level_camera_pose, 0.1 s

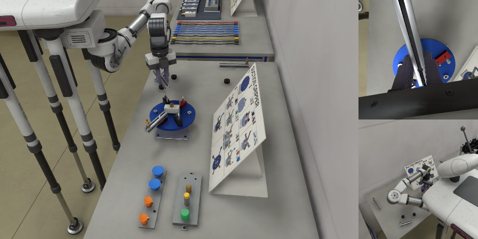R -100 633 1028, 0 100 0, 92 0 38, 20. Base. Camera 820, -3 63 77, 100 5 0
R475658507500600500592500538020 B500500500

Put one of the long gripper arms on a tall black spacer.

R474662506500600500592500538000
